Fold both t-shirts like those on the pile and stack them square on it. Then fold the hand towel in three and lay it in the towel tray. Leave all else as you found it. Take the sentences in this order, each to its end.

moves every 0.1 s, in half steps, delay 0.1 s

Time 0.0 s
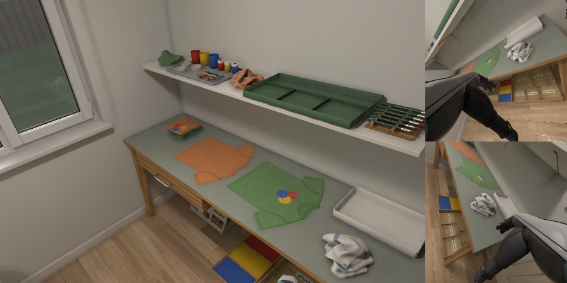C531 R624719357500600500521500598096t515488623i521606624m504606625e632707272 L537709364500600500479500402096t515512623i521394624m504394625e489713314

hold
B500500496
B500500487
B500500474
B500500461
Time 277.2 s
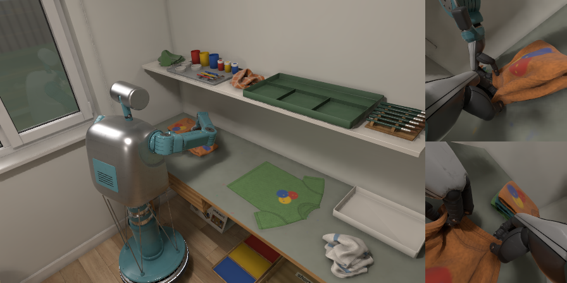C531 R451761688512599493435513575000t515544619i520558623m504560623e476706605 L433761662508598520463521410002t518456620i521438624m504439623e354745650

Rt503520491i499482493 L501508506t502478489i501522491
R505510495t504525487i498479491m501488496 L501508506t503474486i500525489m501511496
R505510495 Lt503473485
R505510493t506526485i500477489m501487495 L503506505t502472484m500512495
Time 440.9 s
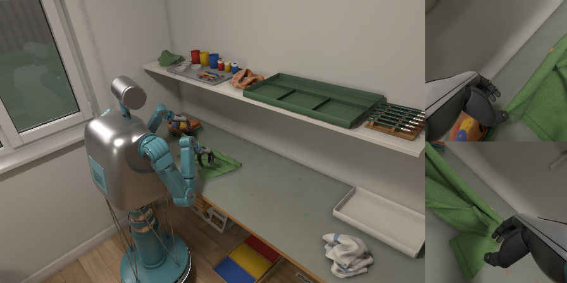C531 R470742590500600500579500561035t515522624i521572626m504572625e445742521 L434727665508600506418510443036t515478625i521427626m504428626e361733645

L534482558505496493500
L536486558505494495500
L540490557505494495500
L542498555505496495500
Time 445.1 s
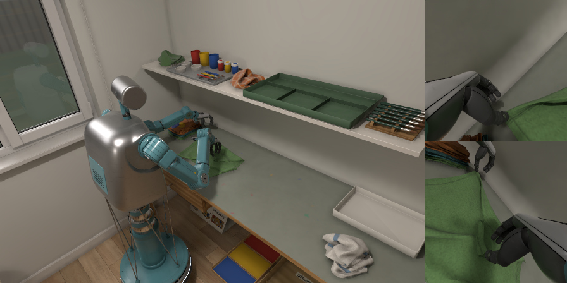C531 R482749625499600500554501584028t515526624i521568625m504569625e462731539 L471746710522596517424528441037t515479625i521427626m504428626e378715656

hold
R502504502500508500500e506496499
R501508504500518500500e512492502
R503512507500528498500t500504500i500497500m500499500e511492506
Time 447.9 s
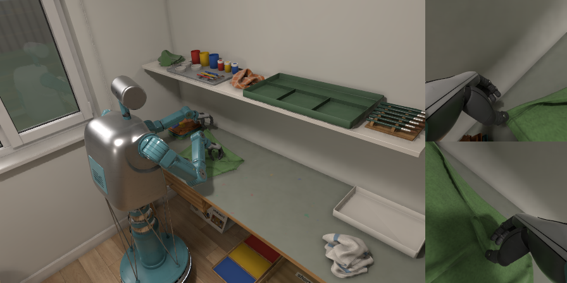C531 R483761628500600500591500542023t515528624i521566625m504566626e459731546 L471746710522596517424528441037t515479625i521427626m504428626e378715656

Rm500501500
hold
Rt500499501
Rm500501500
Ri500499500m500500499
R500504500t501509498i500494499m500497499
Rt501516495i500490497m500495498
Rt501516495i500490497m500494499
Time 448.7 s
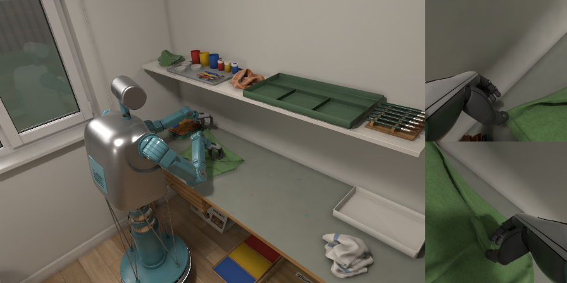C531 R483761628500600500591500542017t516531624i521563625m504564624e459731545 L471746710522596517424528441037t515479625i521427626m504428626e378715656

R500504500t500508498i500495499m500497500
Rt500500501i500499500
R498504500t500497502i500500501m500500501
Rt500496502i500501501
hold
Rt499497501m500499501
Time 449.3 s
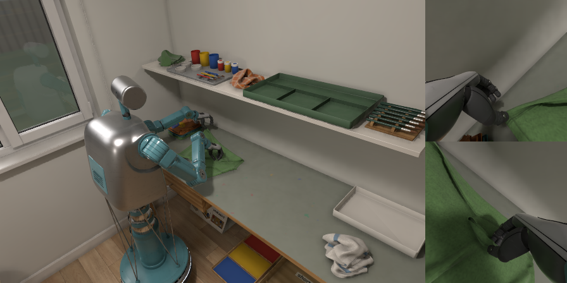C531 R483761628501600500591499542006t516537623i521557624m504560624e459731545 L471746710522596517424528441037t515479625i521427626m504428626e378715656

hold
R500506498t500497501i500502501m500500501
hold
Ri500503501
R498504500
Rt500507498i500498499m500498499
R500506500t501514496i500494498m500496499
Rt501517494i500491497m500495498
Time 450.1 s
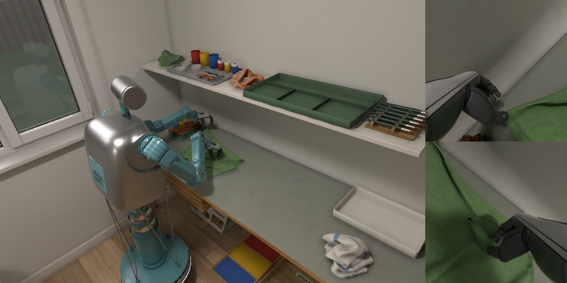C531 R483761628501600500591499542005t516538623i521557624m504559624e459731545 L471746710522596517424528441037t515479625i521427626m504428626e378715656

Rt502518492i499488495m500494497
Rt503523488i499484493m500492496
Rt504529484i499480490m501491496
Rt505531482i498478489m501490496
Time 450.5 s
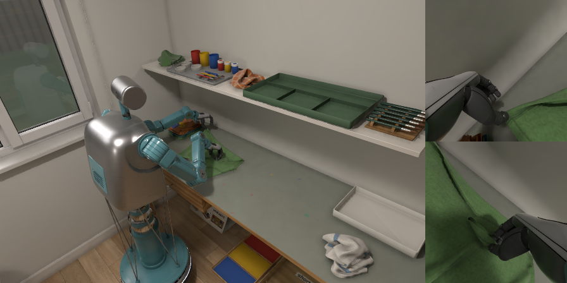C531 R483761628500600500591499542000t516543622i522556624m504556623e459731545 L471746710522596517424528441037t515479625i521427626m504428626e378715656

Rt505532482i499477489
Rt506532481i500476488
Rm500490495
Rt505533481i499475488
hold
Rm501490495 Lt501499499
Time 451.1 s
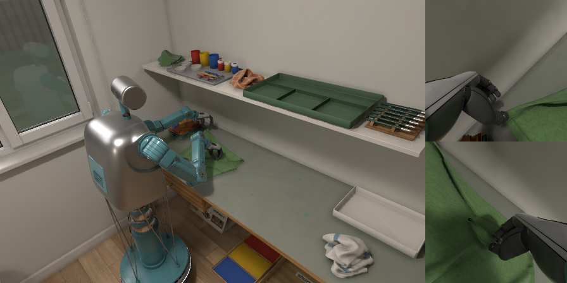C531 R483761628500600500591499542000t515543622i521556624m504554623e459731545 L471746710522596517424528441037t515479625i521427626m504428626e378715656

Rt506534480m501489495
Ri498475487
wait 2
R498506500i497475487 Lt499500501
hold
R502492500500498500500
R504478499500496498500
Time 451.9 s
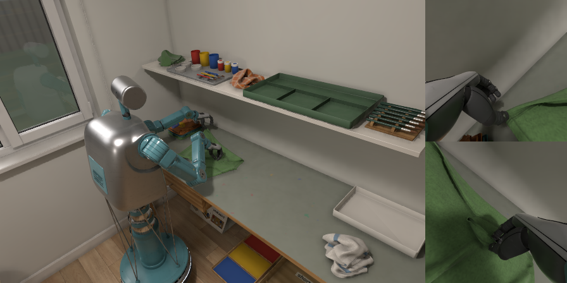C531 R483761628501600500591499542000t516543622i522555625m503554623e459731545 L471746710522596517424528441036t515479625i521427626m504428626e378715656

R509464496501496494500m501489495
R513458496504494493500t505534480
R516456499504494493500i497475487
R516456499503494494500t506535480 Lt500500499
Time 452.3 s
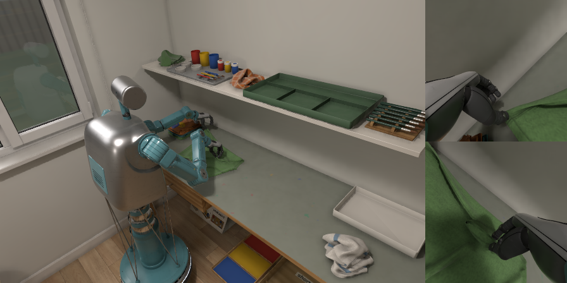C531 R484756627503600501590497544000t515543622i522554625m503553623e461730545 L471746710522596517424528441036t515479625i521427626m504428626e378715656

R513464498503496494500
R506482499t506535479i497474486
hold
hold
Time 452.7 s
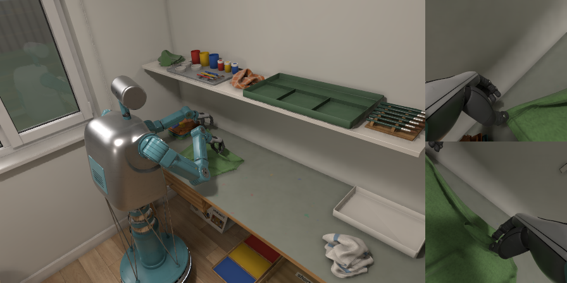C531 R487748627507600504588492547000t515544623i522555625m502553624e463728544 L471746710522596517424528441036t515479624i521427626m504428626e378715656

Rm503489494
R500498500
R506486503500498498500
R513470505501496496500
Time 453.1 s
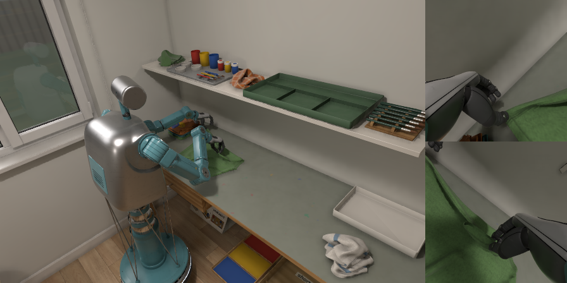C531 R488748627507600504588492548000t515544623i522554625m504553624e463728545 L471746710522596517424528441037t515479624i521427626m504428626e378715656

R525454507503494494500
R535444507503494494500
R541444510505494493500 Lt499499501
R542454514505492493500e529472506 L500502498
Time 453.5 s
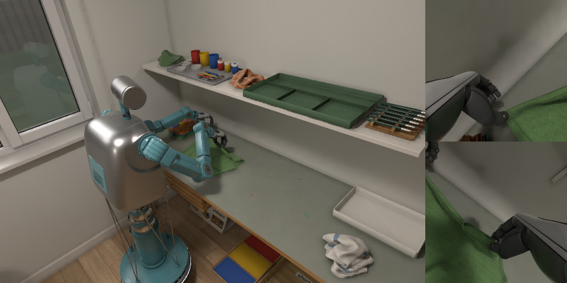C531 R494737629511599506585487551000t515544623i522554625m504553624e467725546 L471746710522596517424528441037t515479624i521427626m504428626e378715656

R547464519505492493500
R552472525505492493500 L500502498
R555476531506492491500 L500502500
R558478538506492491500 L500502500
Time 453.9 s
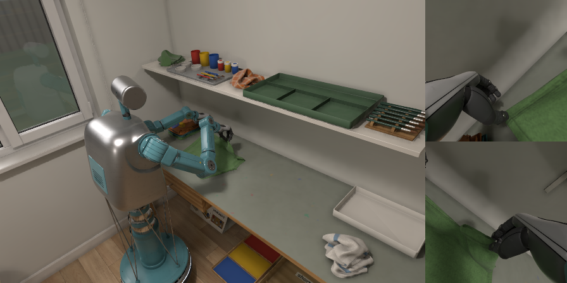C531 R504730633516598511581481555000t515544623i522554625m504553624e472719548 L471747710522596517424528441036t515478625i521427626m504428626e378715656

R560482538506492491500 L500504500
R558490536508492491500 Lt500500499
R559502534508490491500 L500504500
R559514532508490491500 L500504502502500498500
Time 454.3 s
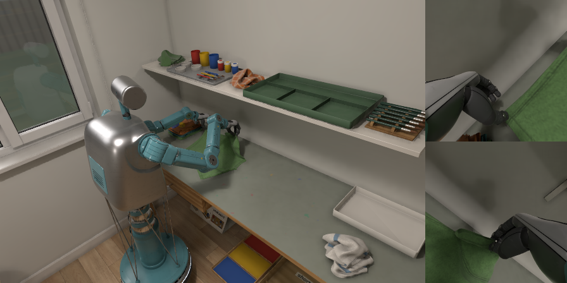C531 R517727641521596516576474559000t515544623i522554625m504553624e475714551 L471747710522596517424528441036t515478625i521427626m504428626e378715656

R557528532508492491500 L502508502
R553536533508492491500 L501510504503500496500
R545540529508492491500 L505512505
R536538525508492491500 L505516505500500498500
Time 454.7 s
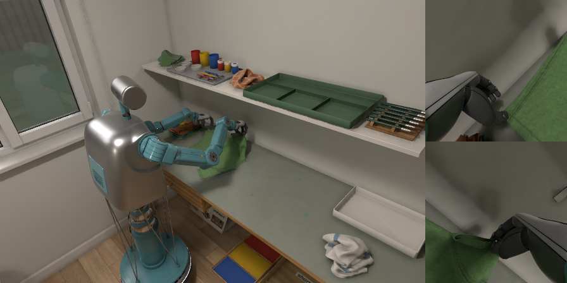C531 R529733648525594522571467562000t515544623i522554625m504553624e476711554 L471749711523595519425530441036t515478624i521427626m504428626e377716655

R528534524508496491500 L509514506503502496500t500501501
R524532521505498493500 L509516508
R519532518505500495500 L506516509502500498500
R515532515505500495500 L507516507501500496500
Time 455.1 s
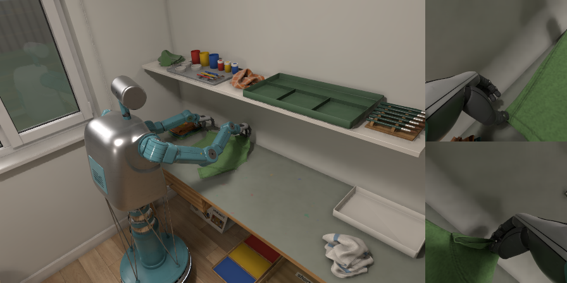C531 R535740653529592526567460563000t515544623i522554625m504553624e475709558 L473752712525595520425532442037t515479625i521427626m504428626e379715655

R510528510505500495500 L507516505501500496500
R505520507 L505514505
R504512503502500498500
R502504502 Lt499500500
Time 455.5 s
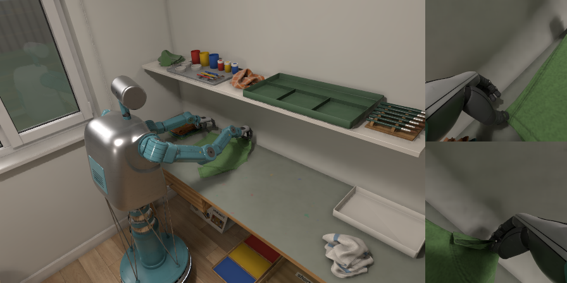C531 R537745655532590529566457561000t515544623i522554625m504553624e473708561 L475755713527594520426534442037t516479625i521427626m504428626e381714654

R500502500 L500500500t499500499
hold
hold
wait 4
R495496493 L498496500t499500500
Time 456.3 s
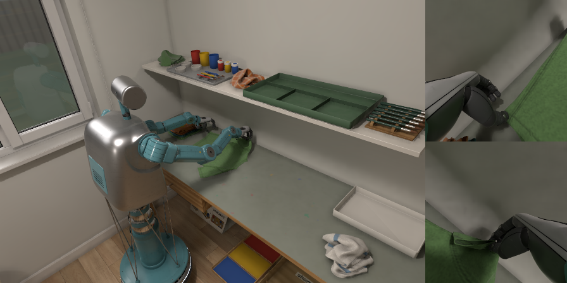C531 R537745656532590529566457561000t515544623i522554625m504553624e473708562 L475755713527594520426534442036t515479624i521427626m504428626e381714654

R489492486 L496490497502500500500
R480490476 L493484495
R475488471e509528455 L489484492
R471490470 L488484489
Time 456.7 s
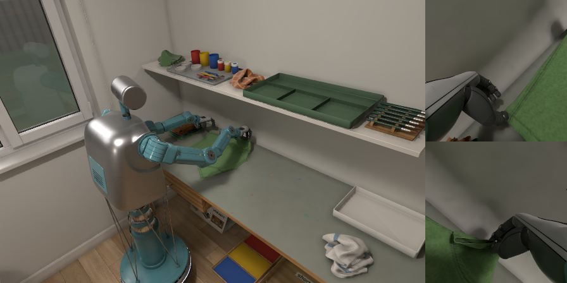C531 R535744653532590529566457561000t515544623i522554625m504553624e473712557 L474753713527594521425534443036t515479624i521427626m504428626e379715654

R471494470 L488486487
R469498470 L485488485
R468500467 L481488482
R462500466 L474490477
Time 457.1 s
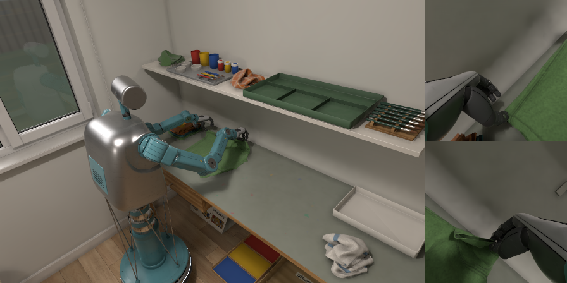C531 R528742646532590530566456561000t515544623i522554625m504553624e474718548 L471750710527594521425534443036t515479624i521427626m504428626e375719654

R460498466 L470492474
R460498464 L467496473t499500501
R462498464 L469498471
R462504464 L472502474
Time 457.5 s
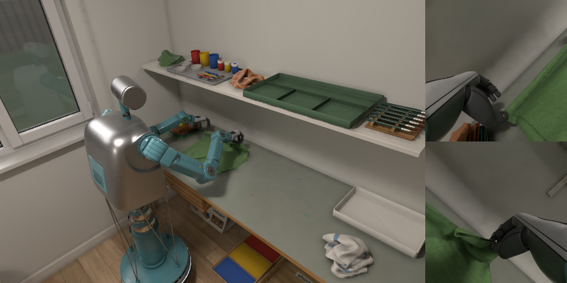C531 R520742639532590530566456561000t515544623i522554625m504553624e472724539 L465748705527594521426534443036t515479624i521427626m504428626e368724653

R460510466e491518464 L476506477
R461518468 L480510480
R463524470 L481514482
R467526473 L481514484
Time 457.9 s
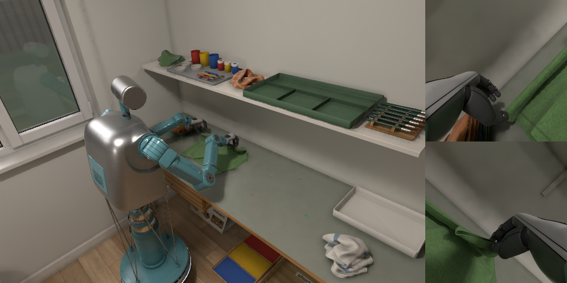C531 R512744631532590530566456561000t515544623i522554625m504553624e469728531 L460749700527594521426534443036t515479625i521427626m504428626e362728650

R470524474 L479512484t500500499
R474524477 L481514482
R479524482 L483518484
R484518487 L488518489
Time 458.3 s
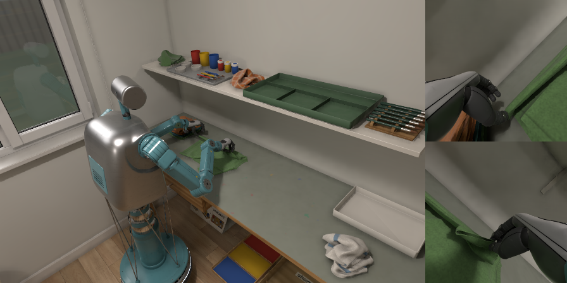C531 R505749626532590530566456561000t515544623i522554625m504553624e465732525 L455752696527594521425534443036t515478624i521427626m504428626e358731648

R490512490 L491516494
R495508495 L496508497
L498504498
R500500500
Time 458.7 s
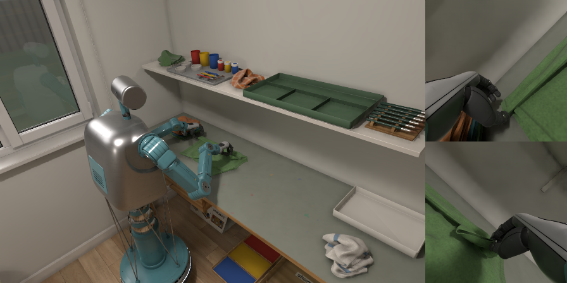C531 R503752624532590529566457561000t515544623i522554625m504553624e463733523 L454755694527594521425534443036t515478624i521427626m504428626e355733646

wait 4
Lt500501501
hold
R498500500
R493502495
R486506489 L498500498
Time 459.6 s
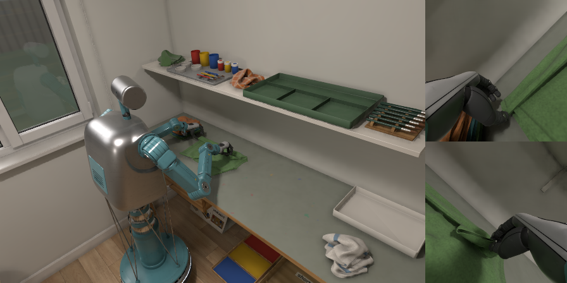C531 R503752624532590529566457561000t515544623i522554625m504553624e463733523 L454756694527594521425534443037t515479625i521427626m504428626e355733646

R481508484 L499500496
R477512483 L499502496t500500499
R475512481500500498500e490506478 L501504496
R477514481 L501506496500498500500
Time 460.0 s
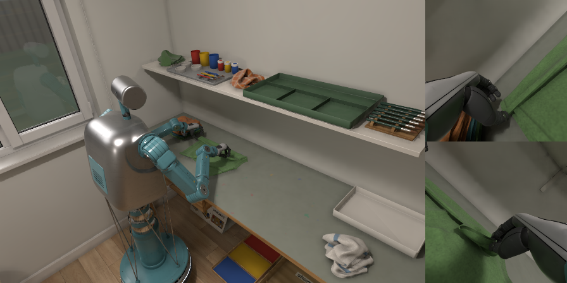C531 R498754620532590529566456561000t515544623i522554625m504553624e461735519 L453756693527594521425534443036t515479624i521427626m504428626e355733646

R483510484
R488508489 L498500498
R493502495
hold
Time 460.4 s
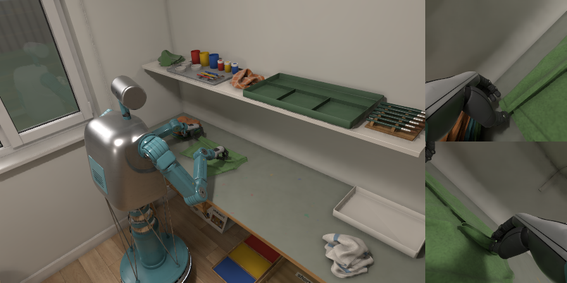C531 R495755618533590530566456561000t515544623i522554625m504553624e459736516 L453756693527594521426534442036t515479624i521427626m504428626e355734645

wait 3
R502502500t505532482i497477488m501490495
R502504500t502517492i498487494m501496498
R502504502t500494500i499504499m500507500
Rt500492501i499503500m500504501
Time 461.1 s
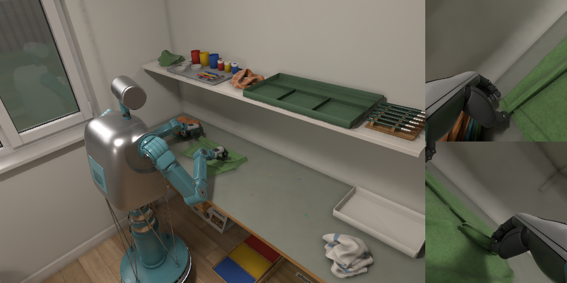C531 R495756617533590530566456561000t515543623i522554625m504553624e459736515 L453756693527594521426534442036t515479624i521427626m504428626e355734645

R500502502t500486502i499509501m500509501
Rt500483502i499513501m500512501
Rt500485500i500514500m500513500
R500500500t500491500i500509500
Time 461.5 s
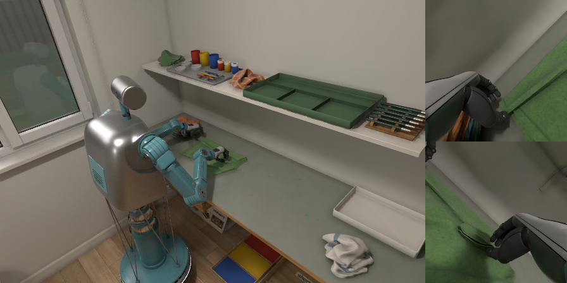C531 R495756618533590530566456561019t515530624i521564625m504564625e459736516 L453756693527594521426534442036t515479624i521427626m504428626e355734645

hold
Ri500501500
hold
R500498500m500501500
R502492500497498506500
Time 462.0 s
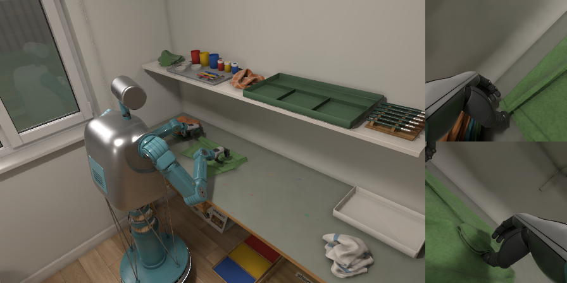C531 R495756618533590530566456561036t515521624i521572625m504572625e459736516 L453756693527594521426534442036t515479624i521427626m504428626e355734645

R500484502492494509500i500501500
R497470504490490510500
R495460505490490510500
R497462506492492511500
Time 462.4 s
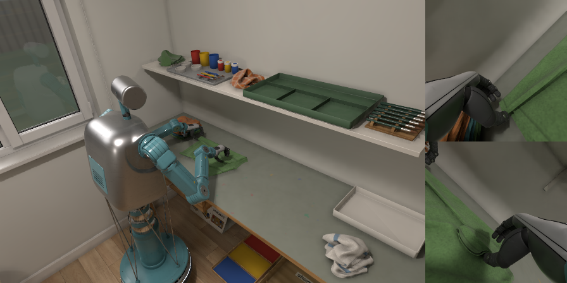C531 R495753618527593527565462565037t515521624i521573625m504573625e463734517 L453756693527594521426534442036t515479624i521427626m504428626e355734645

R499470506492494509500
R499482504
hold
hold
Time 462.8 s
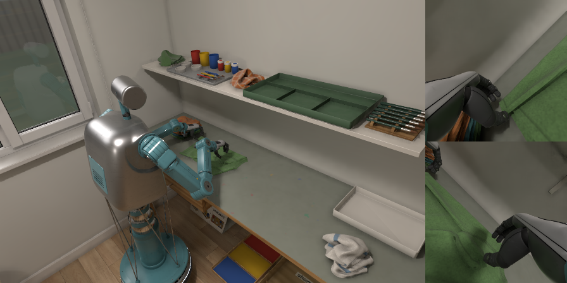C531 R494747619521595523564469570037t515521624i521573625m504573625e467731520 L453756693527594521426534442036t515479624i521427626m504428626e355734645

hold
L502500500495506505500
L504502501491510513500
L506502503490516520500
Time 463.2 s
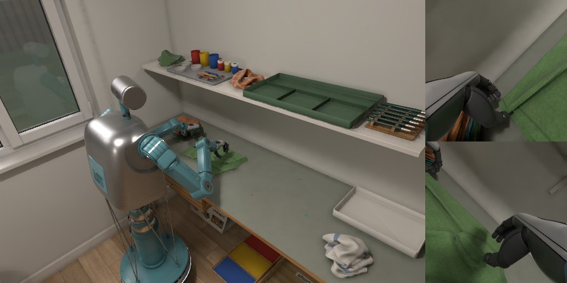C531 R494747619521595523564469570037t515521624i521573625m504573625e467731520 L453756693525595519424531443036t515479624i521427626m504428626e355733646

L506504501487520526500
L506502499486520528500
L507502497486520528500
L507502497484522528500
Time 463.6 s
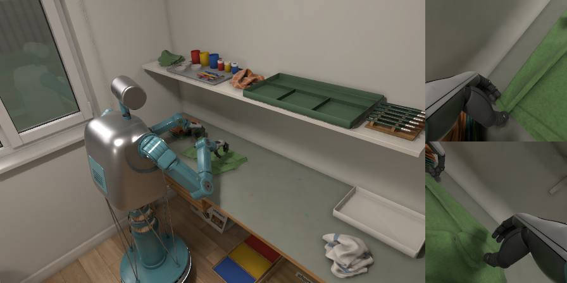C531 R494747619521595523564469570037t515521624i521573625m504573625e467731520 L454757693511599509414514451036t515479624i521427626m504428626e361726653

L506502499484522528500
L506502499487520526500
L506504499487520526500
L506502499488518522500
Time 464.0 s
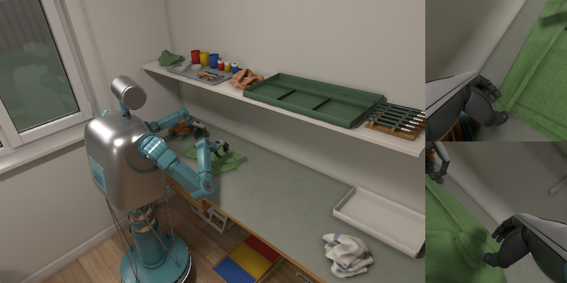C531 R494747619521595523564469570037t515521624i521573625m504573625e467731520 L454758692489599498406489467036t515479624i521427626m504428626e370718658

L504500501491512517500
L502502500496506509500
hold
L500500500
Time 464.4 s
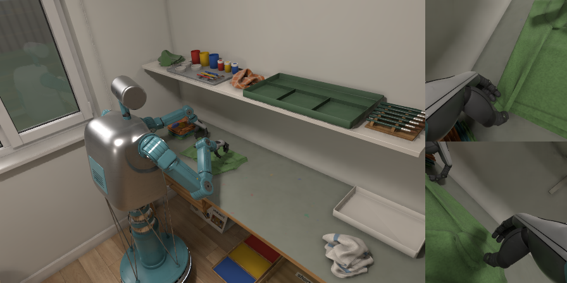C531 R494747619521595523564469570037t515521624i521573625m504573625e467731520 L455758692478597494406477475036t515479624i521427626m504428626e378711659

hold
L500500500
L500504500
L498508500
L498512500
L498512500
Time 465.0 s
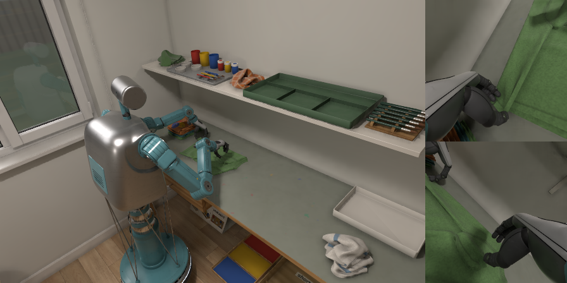C531 R494747619521595523564469570037t515521624i521573625m504573625e467731520 L455759691478597494406477475036t515479624i521427626m504428626e378711659

L498512500
R500500500 L496512499
hold
hold
